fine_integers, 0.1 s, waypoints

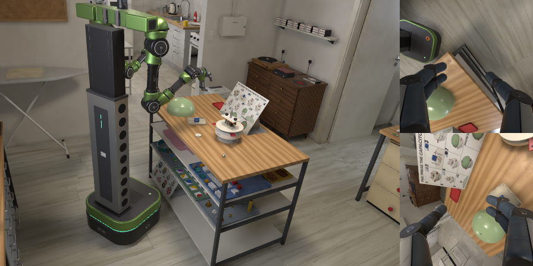R 504 -361 327, 62 -12 -78, -78 -1 -62, 72, tips 0 -45 145, 12 44 147, -12 44 147. L 668 295 208, -6 -2 -100, 95 30 -7, 72, tips 0 45 146, 12 -44 147, -12 -44 146. Base. Camera -1427 -1439 1093, 77 44 -47, 53 -84 9
50433,-36103,32665,-18369,19038,-7673,7216,0,-4502,14508,1151,4409,14658,-1151,4439,14678,66797,29506,20828,-18376,-24993,873,7179,0,4495,14553,1151,-4398,14675,-1151,-4389,14641,0,0,0

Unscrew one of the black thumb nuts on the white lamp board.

50500,-36001,32692,-18408,19003,-7629,7271,0,-4502,14522,1152,4421,14655,-1151,4475,14678,66764,29562,20830,-18397,-25059,910,7152,0,4510,14563,1152,-4472,14674,-1151,-4398,14643,0,2,-931
